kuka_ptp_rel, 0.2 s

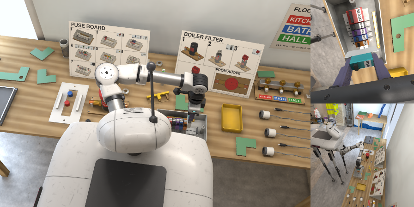R joints -34 107 85 123 73 85 1, 585 -193 1031, 0 1 -100, 100 1 0, 44. Torso joints 690. Base. Camera -199 -62 2237, 56 3 -83, 12 -99 5

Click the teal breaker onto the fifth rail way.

PTP_REL {A1 1.88, A2 -0.91, A3 2.38, A4 -0.52, A5 1.94, A6 -1.28, A7 -0.92}
GRIP(34.0)
